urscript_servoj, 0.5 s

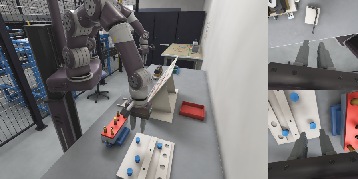R joints 46 22 37 90 0 31 -106, 325 -466 945, 0 0 -100, -86 50 0, 31. L joints 6 28 19 89 0 43 123, 486 232 1012, 0 0 -100, -78 -63 0, 24. Torso joints 764. Base. Camera 247 -892 1353, 13 88 -47, 99 -14 0
servoj([0.8072, 0.3902, 0.6475, 1.5681, -0.0036, 0.5381, -1.8459]) # right
rq_move(170) # right
servoj([0.1030, 0.4885, 0.3382, 1.5596, -0.0023, 0.7513, 2.1484]) # left
rq_move(191) # left
set_torso([0.764])
set_base([0.000, 0.000, 0.0000])

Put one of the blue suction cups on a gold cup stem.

servoj([0.8123, 0.4856, 0.6889, 1.5232, 0.0047, 0.4373, -1.8583]) # right
set_base([0.000, 0.000, 0.0003])
